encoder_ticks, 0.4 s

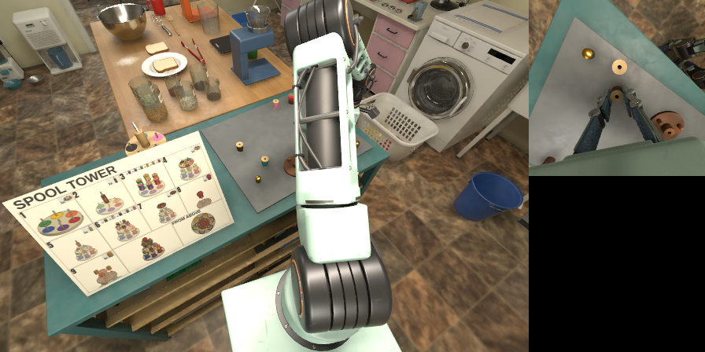R joints 12 56 -34 85 36 51 56, 497 -319 43, -1 0 -100, -91 42 1, 25. Torso joints 430. Base. Head -18 54. Camera -10 113 697, 56 -18 -81, -30 -95 0
2187,2682,1660,3020,2462,2627,2690,25,430,0,0,2048,1848,2666

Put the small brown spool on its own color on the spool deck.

2145,2634,1643,3050,2445,2645,2719,17,430,0,0,2048,1849,2666
